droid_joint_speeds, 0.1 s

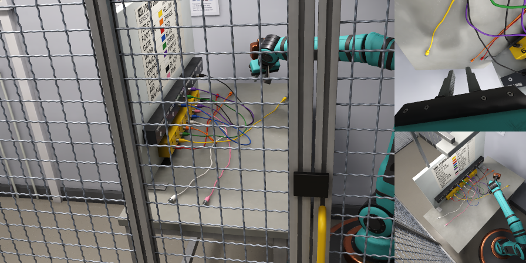R joints 7 -13 111 -30 50 48, 633 -155 166, 49 -44 -75, 67 74 0, 27. Camera -253 1452 901, 54 -70 -47, -82 -57 -9

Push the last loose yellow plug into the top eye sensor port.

[0.18, 0.10, 0.09, -0.34, 0.12, 0.67, 0.76]
